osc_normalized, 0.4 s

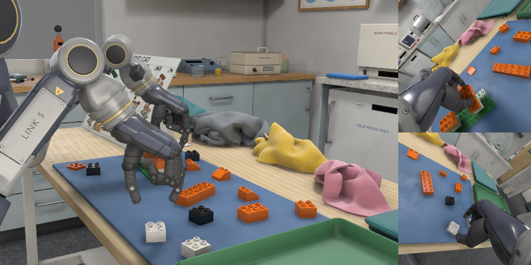R 332 -208 84, 0 0 -100, 93 -36 0, 27, tips 15 18 124, 15 76 125, 6 44 75, -10 40 66, -22 39 60. L 497 55 92, 1 -1 -100, -96 27 -2, 16, tips 15 -25 124, 15 -67 126, 6 -45 62, -10 -42 56, -22 -42 51. Base. Camera 44 -829 338, 50 84 -22, 86 -51 2

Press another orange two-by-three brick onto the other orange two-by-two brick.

[0.000, 0.000, 0.000, 0.000, 0.000, 0.000, 0.42, 0.000, 0.000, 0.000, 0.000, 0.000, 0.000, 0.000, 0.000, 0.000, 0.000, 0.000, 0.000, 0.000, 0.000, 0.000, -0.088, 0.090, -0.021, -0.004, 0.000, 0.198, 0.99, 0.000, 0.000, 0.000, 0.000, 0.000, 0.000, 0.000, 0.000, 0.000, 0.000, 0.000, 0.000, 0.000, 0.000, 0.000, 0.000, 0.000, 0.000]
